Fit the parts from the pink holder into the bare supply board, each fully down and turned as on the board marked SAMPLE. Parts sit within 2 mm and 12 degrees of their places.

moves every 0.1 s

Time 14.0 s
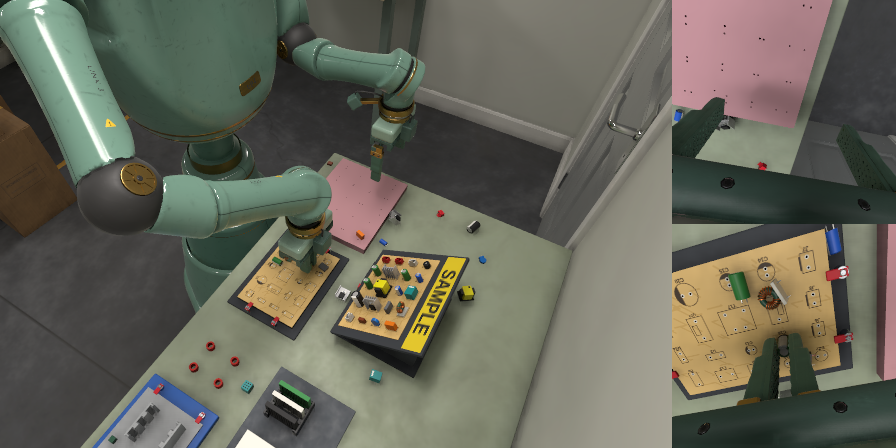C551 R491689375500600500553500585011e442595337 L533674432500600501551499586110e483632482

R499502501500500500500
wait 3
R500501501
R500500501
R500499501
hold
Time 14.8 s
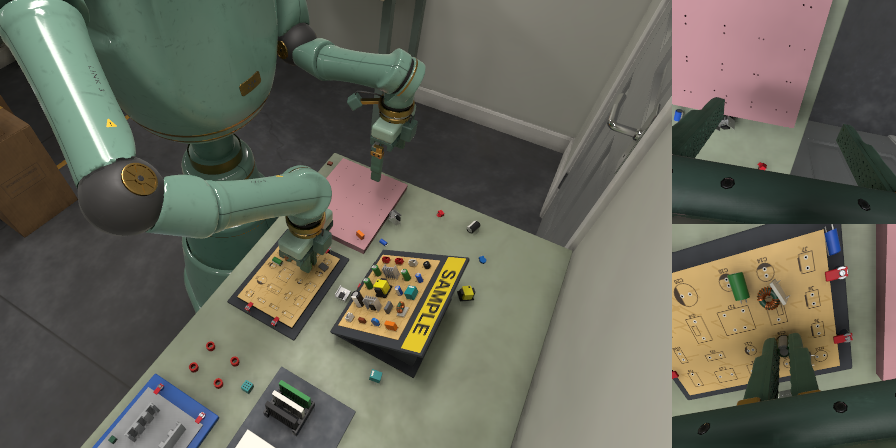C551 R491689375500600500553500585011e442595337 L533674432500600501551499586110e483632482

R500499500
R500499500
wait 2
R500497500
R500496500
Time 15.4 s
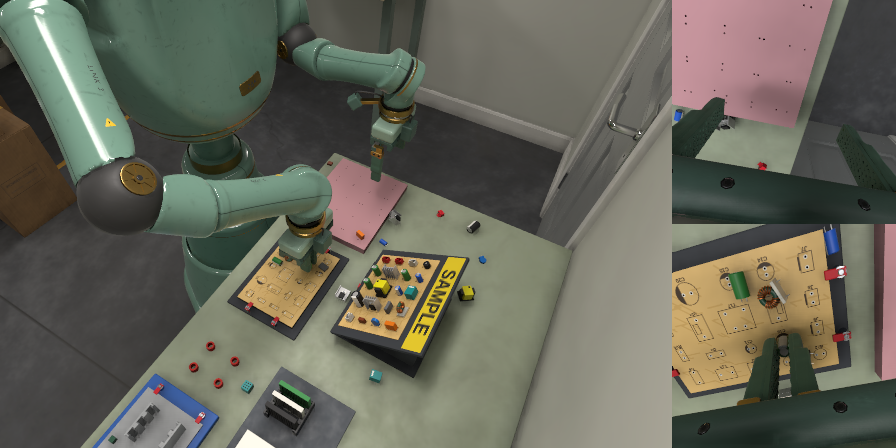C551 R491688375500600500553500585011e442595337 L533674432500600501551499586110e483632482

hold
R499500500
R499502500e497504502
R500503500
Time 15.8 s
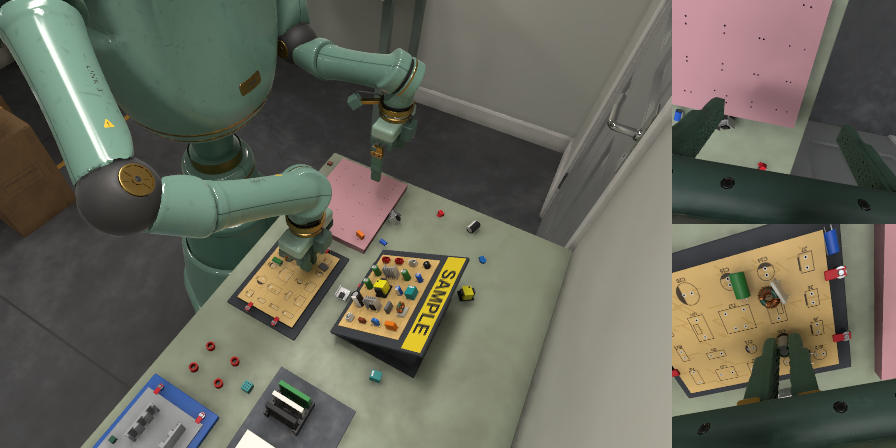C551 R491689375500600501553500585011e442595337 L533674432500600501551499586110e483632482

R500503500
R500503500
R499503500
R499504501
hold
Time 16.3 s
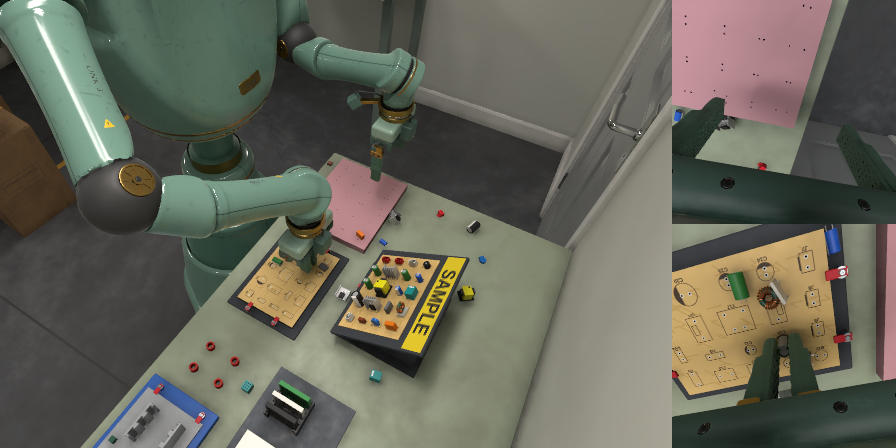C551 R491689375500600500553500585011e442596338 L533674432500600501551499586110e483632482

R499505500
hold
hold
R499502500500500500509
R499500500
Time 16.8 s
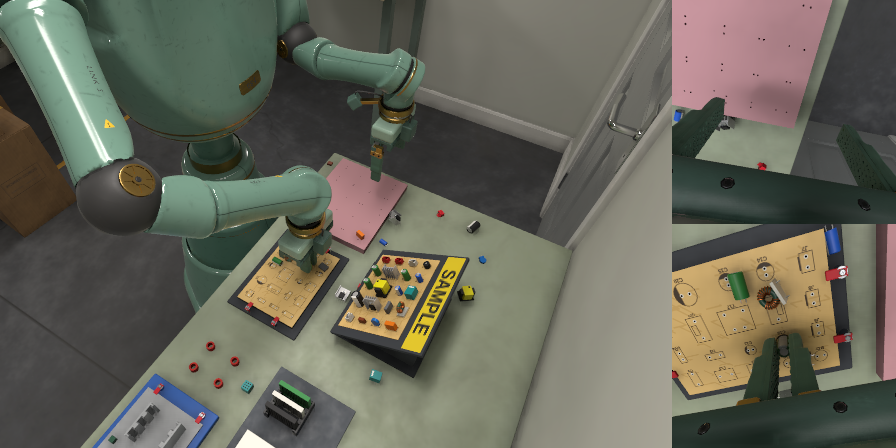C551 R491689375500600500553500585012e442596338 L533674432500600501551499586110e483632482

R499500500500500500509
hold
R499500500500500500509
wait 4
R499499500
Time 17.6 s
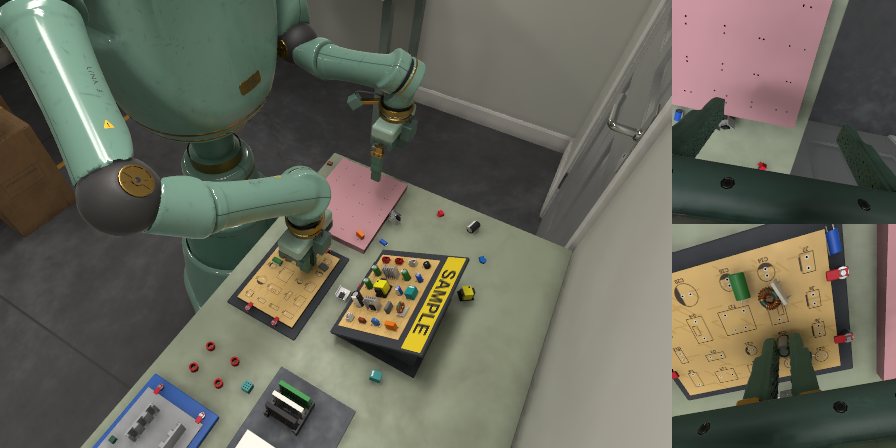C551 R491689375500600500553499585012e441596338 L533674432500600501551499586110e483632482

R500498500
R500498500
R500498500
hold
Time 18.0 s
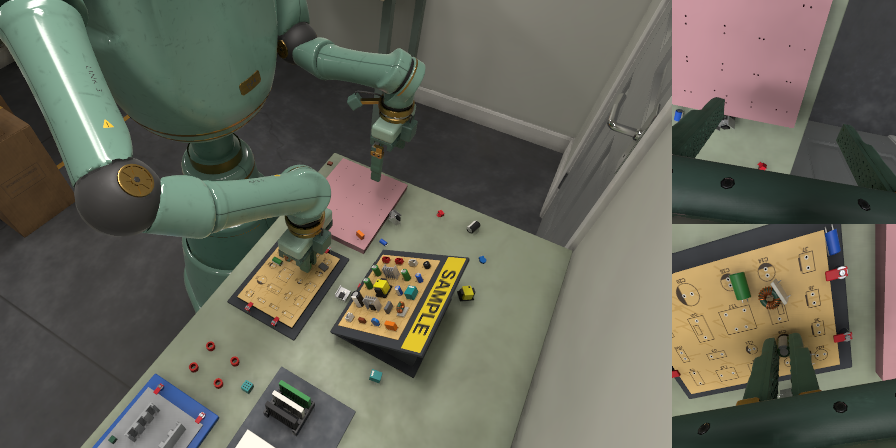C551 R491689375500600500553500585012e441596337 L533674432500600501551499586110e483632482

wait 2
R500501500500500500504
R500502500
R500502500
R500502500
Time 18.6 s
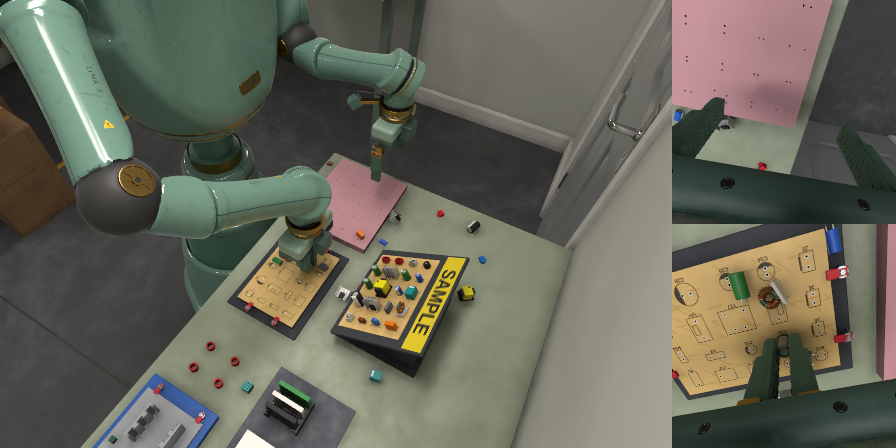C551 R491689375500600501553500585011e441596338 L533674432500600501551499586110e483632482

hold
R499502500
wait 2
R499501500500500501514
R500500500500500501509
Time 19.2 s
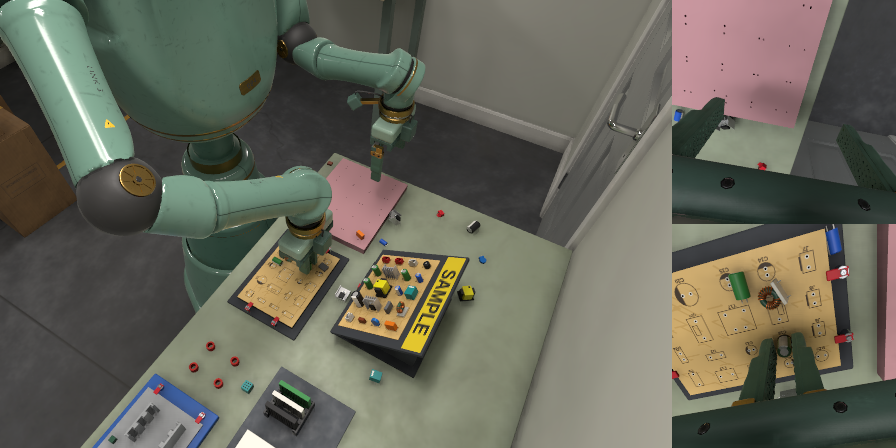C551 R491689375499600500553500585025e442596338 L533674432500600501551499586110e483632482

R500500500500500500500
R500498500
R499491500
R499483500500500500503
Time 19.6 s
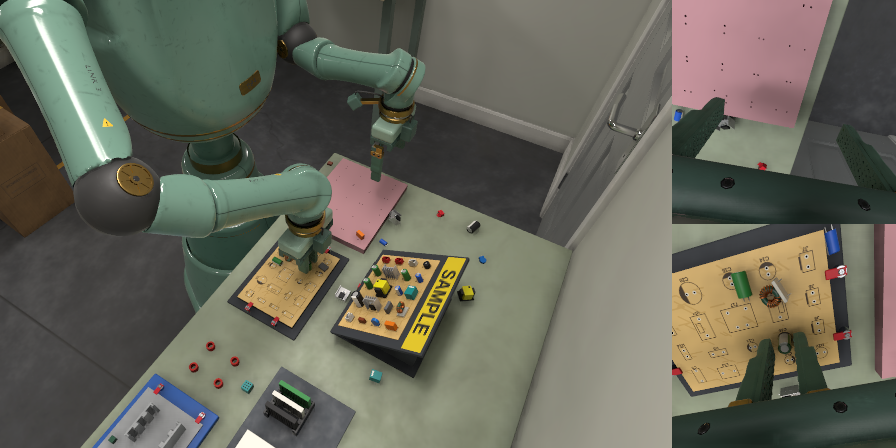C551 R491687375500600500553500585020e442595337 L533674432500600501551499586110e483632482

R500482500
R500485501500500500504
R500489501
R500493500
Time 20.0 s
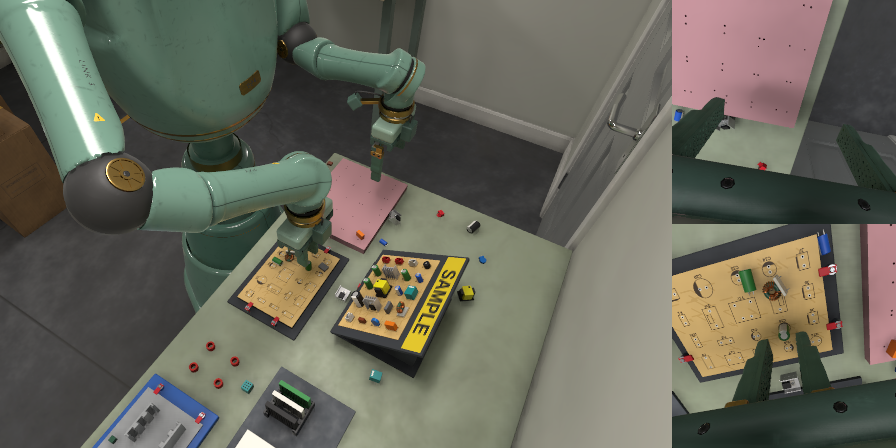C551 R491681375500600500553500585024e441591335 L533674432500600501551499586110e483632482

R500496500
hold
hold
R492491501500500500497
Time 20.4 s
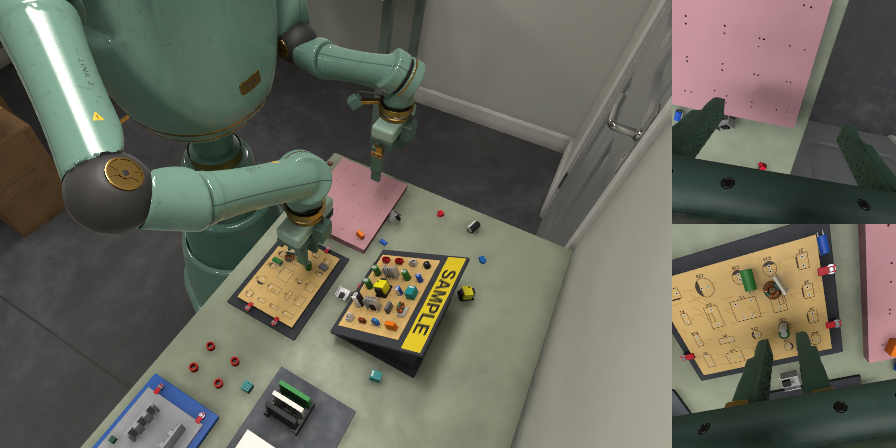C551 R491680375500600500553500585023e441591334 L533674432500600501551499586110e483632482

R485483502500500500505
R485481502
R488484501
R492488501
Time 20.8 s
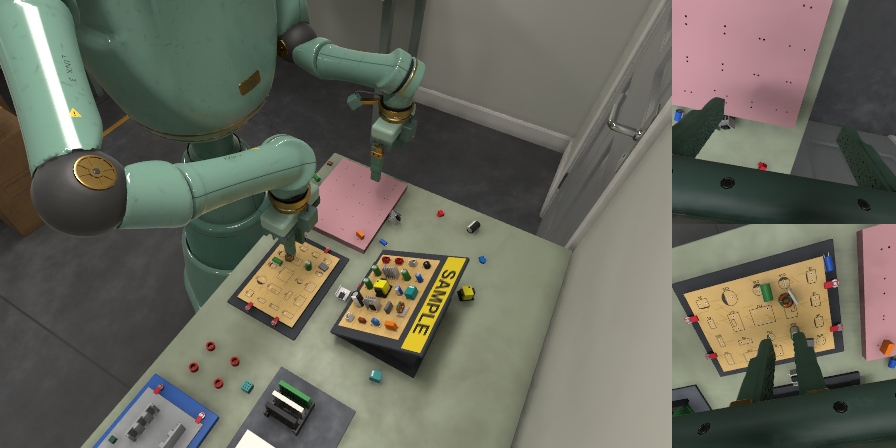C551 R485672376500600500553500585019e437586330 L533674432500600501551499586110e483632482

R494492501
R496496500
R498499500500500500503
hold
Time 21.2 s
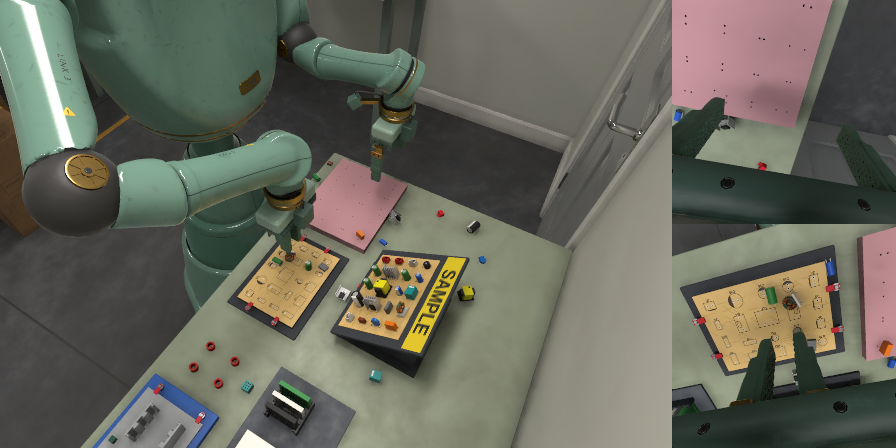C551 R484671376500600500553500585022e436585329 L533674432500600501551499586110e483632482

hold
R500499500500500500496
hold
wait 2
R500500501
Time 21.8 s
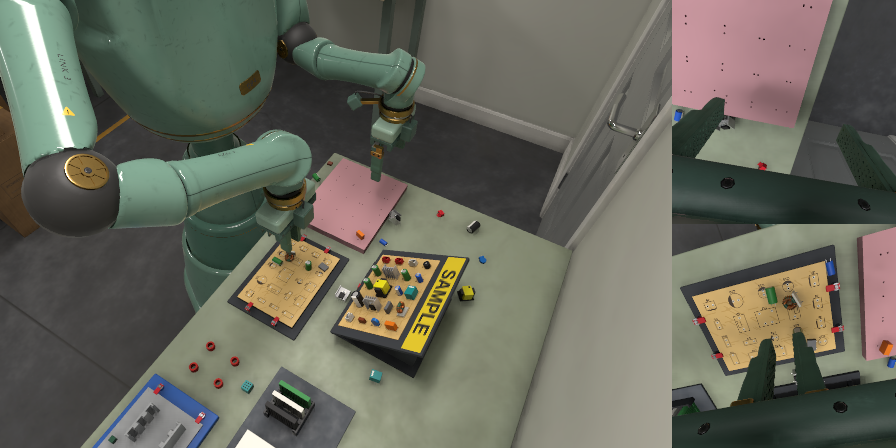C551 R484671376500600500553500585018e436585329 L533674432500600501551499586110e483632482

R500501504502501500500
R499501508504504500500
R498502513506507500500
R496503519509510500500e497505501
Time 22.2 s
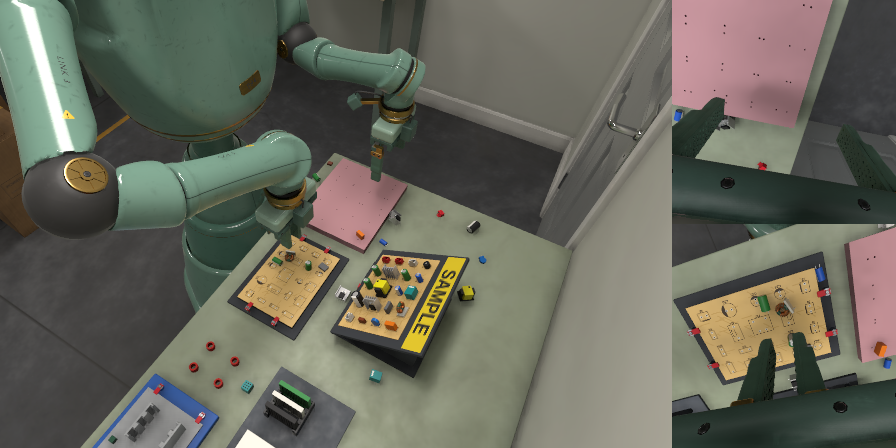C551 R483671379500600506558495582018e435587330 L533674432500600501551499586110e483632482

R496502525511513501500e498504501
R496501530514516501500e496506501
R496500535517519502500e493508501
R496498539519523504500e492510502
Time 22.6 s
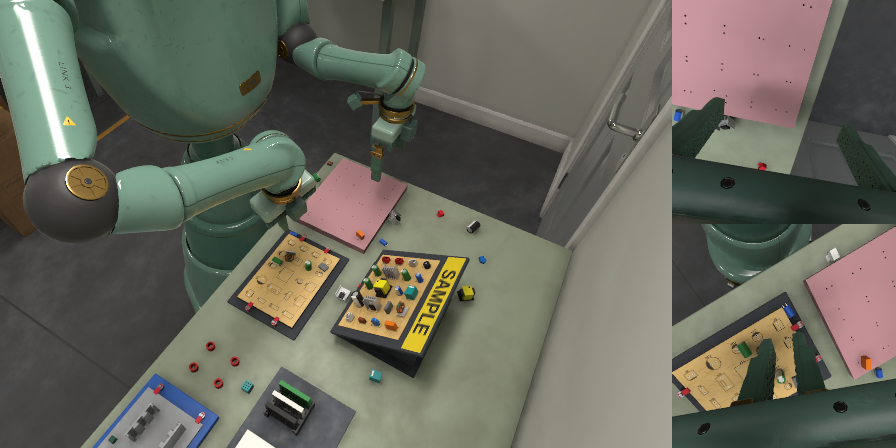C551 R482672392502597526575482563018e434589330 L533674432500600501551499586110e483632482

R497494542521526505500e491510502
R498490544524529507500e489511502
R500486545527532510500e488512503
R502482544529535514500e487513503
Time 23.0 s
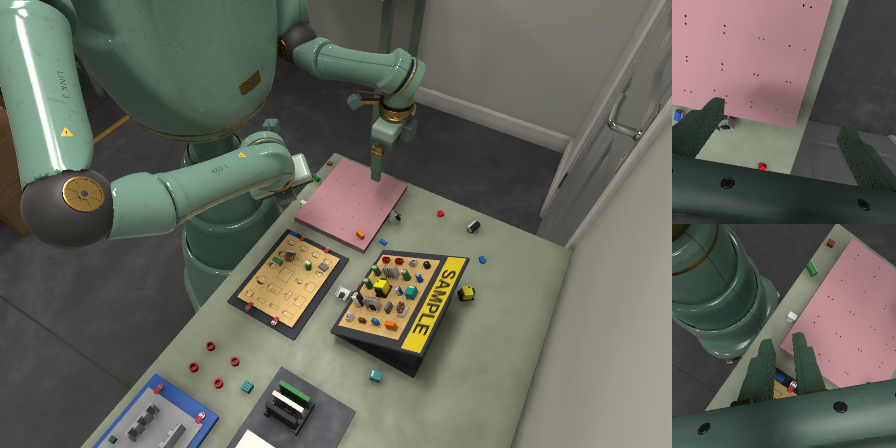C551 R482668410510583555596477517018e430594332 L533674432500600501551499586110e483632482

R505478541531538517500e486513504
R510474536533539520500e485513504
R514471530535540523500e485513505
R517470523536541526500e483514505
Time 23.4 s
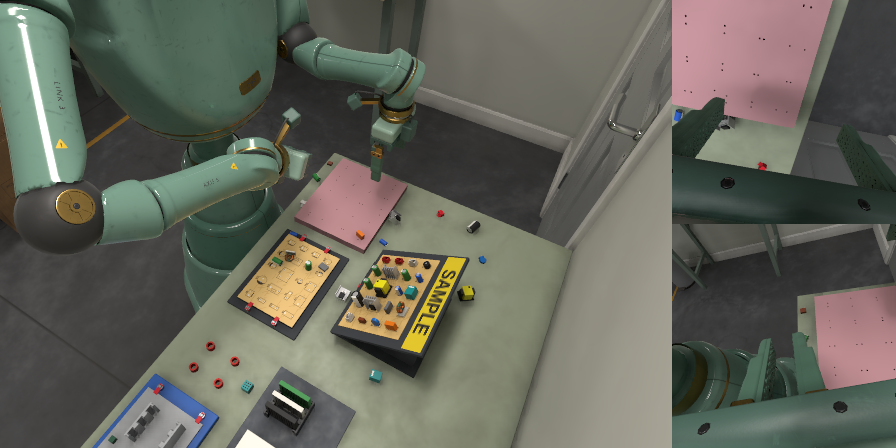C551 R486658425529555578589514457018e424600333 L533674432500600501551499586110e483632482

R521470513538542528500e482514506
R522474503540542530500e482513506
R523478493542542531500e481512507
R522483485543541531500e481512507
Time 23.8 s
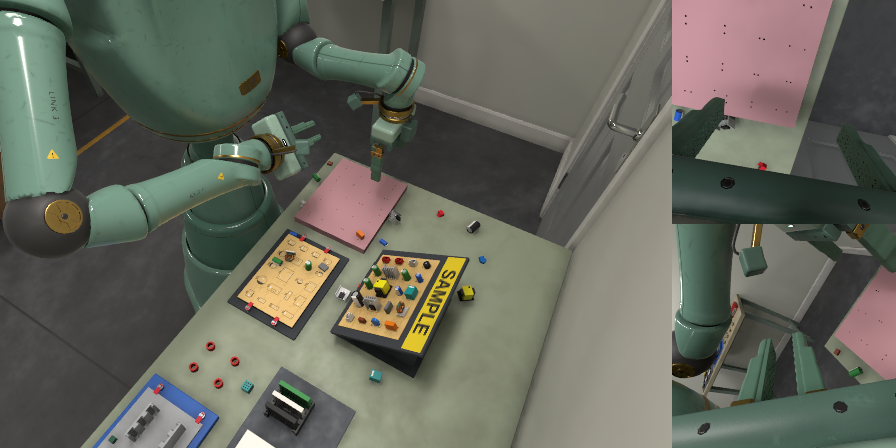C551 R494648427560528575534576444018e417605336 L533674432500600501551499586110e483632482

R520490477544540530500e481512508
R516497470544540529500e481512508
R511502466544540527500e482510508
R505508464544539526500e483509508
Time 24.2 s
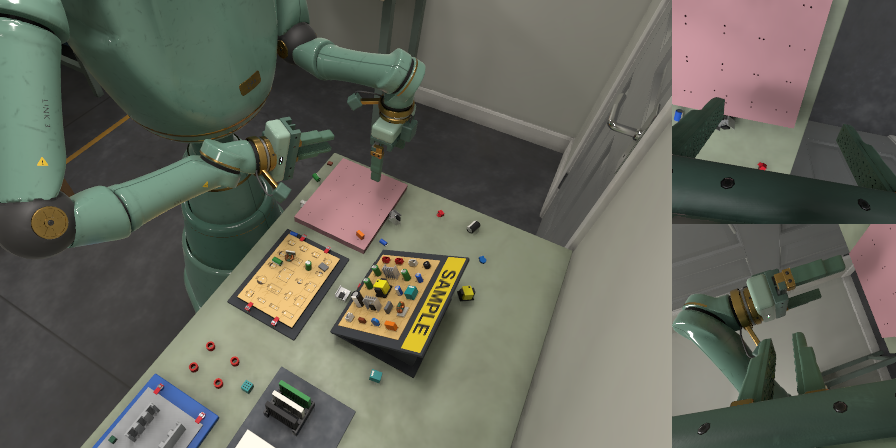C551 R501646416587520545475597504018e410609339 L533674432500600501551499586110e483632482

R499513464542538523500e483509509
R492518464539537520500e484508509
R486521466537536518500e485507508
R481523468534536516500e486506508
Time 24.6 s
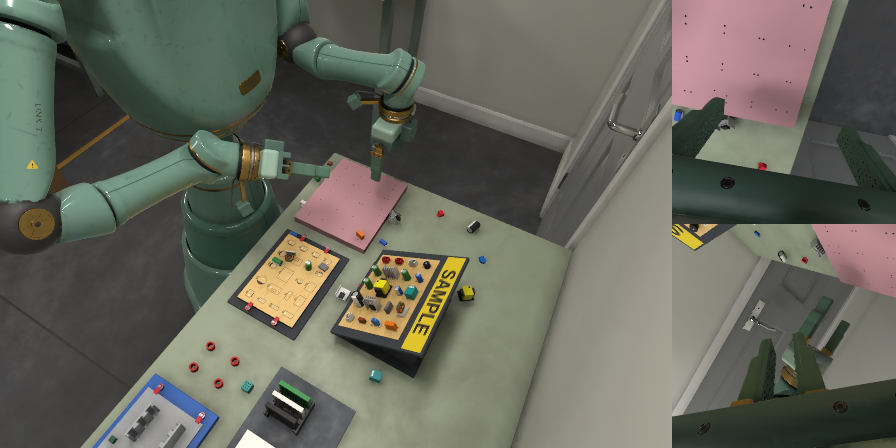C551 R498652401594533509471563572018e403612342 L533674432500600501551499586110e483632482

R477523471530535515500e486506508
R474523475526533513500e487505508
R471522478523531511500e488505507
R471519481520529509500e489504506
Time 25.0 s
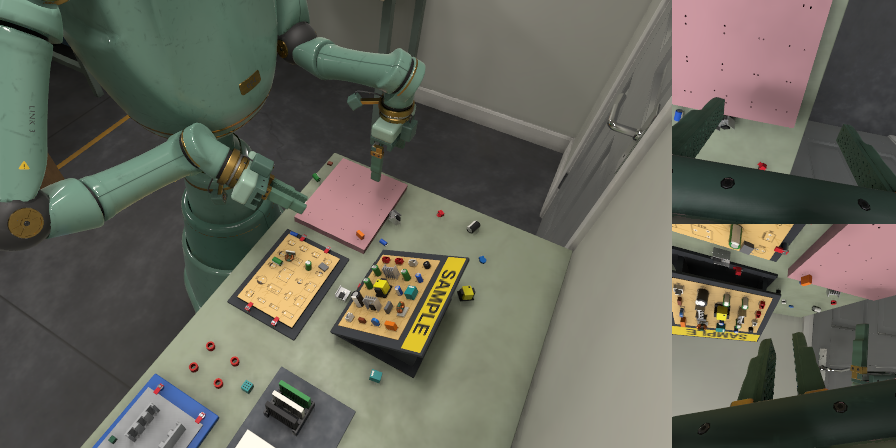C551 R488662390584552483506523597018e397614345 L533674432500600501551499586110e483632482

R471517485516526508500e490503506
R473515488513523507500e491502506
R475512490511520506500e492502505
R478510492508517505500e493502504
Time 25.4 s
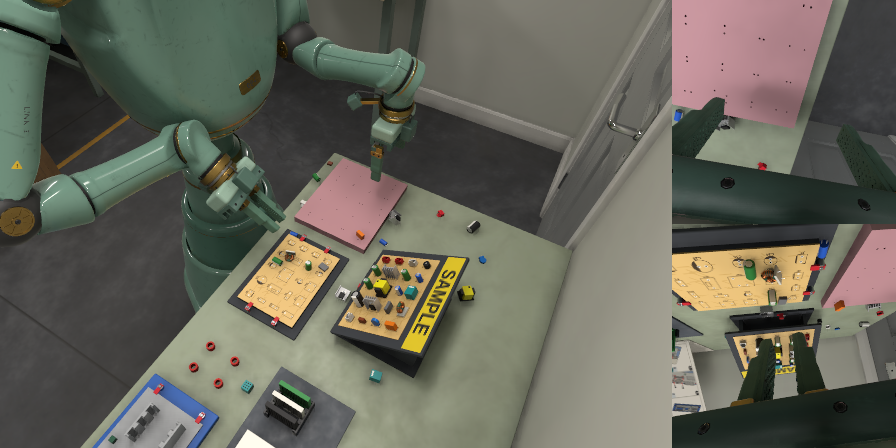C551 R476668384569565469538504592018e393615347 L533674432500600501551499586110e483632482

R481508493506514504500e495502504
R486505495505511503500e496501503
R490503497503508502500e498501502
R494502499
